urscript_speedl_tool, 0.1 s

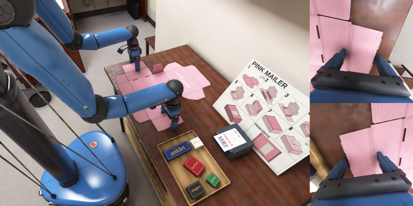R 89 749 540, -2 100 4, -42 -4 91, 91. L -106 749 961, 2 100 -4, -42 5 91, 91. Base. Camera 764, 2 76 65, 100 -3 0

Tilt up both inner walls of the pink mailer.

speedl(in_tool([-0.001, 0.028, 0.006, 0.00, 0.00, 0.00]), a=5) # right
rq_move(11) # right
speedl(in_tool([0.003, -0.035, 0.002, 0.00, 0.00, 0.00]), a=5) # left
rq_move(11) # left
set_base([0.000, 0.000, 0.00])
